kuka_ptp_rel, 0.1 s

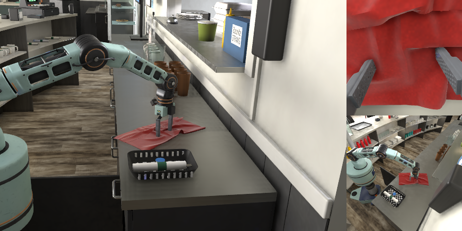R joints 28 65 14 56 -15 61 -106, 705 -270 13, 0 0 -100, 100 2 0, 79. Torso joints 210. Camera -525 -1164 642, 77 53 -34, 58 -81 4

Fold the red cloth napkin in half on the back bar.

PTP_REL {A1 0.52, A2 -0.71, A3 0.88, A4 1.64, A5 -0.93, A6 -0.54, A7 -3.86}
GRIP(79.9)
